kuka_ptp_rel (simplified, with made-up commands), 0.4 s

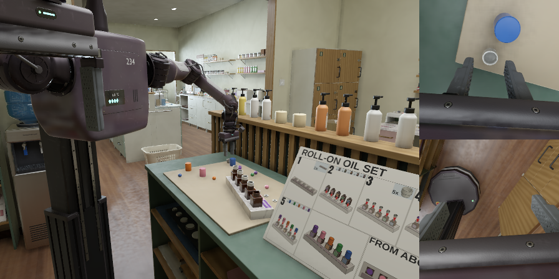R joints -5 132 15 106 -84 42 115, 402 -399 427, 0 0 -100, 0 -100 0, 110. L joints 70 98 -119 56 -49 27 -147, 149 759 66, 0 0 -100, -40 -92 0, 40. Torso joints 859. Base. Camera 666 -571 478, -42 88 -23, 90 43 -1

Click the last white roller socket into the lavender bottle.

R: PTP_REL {A1 0.16, A2 -0.09, A3 -0.09, A4 0.08, A5 -0.05, A6 -0.05, A7 -0.04}
L: PTP_REL {A1 -2.14, A2 -3.93, A3 -7.52, A4 -1.59, A5 10.28, A6 3.92, A7 7.54}
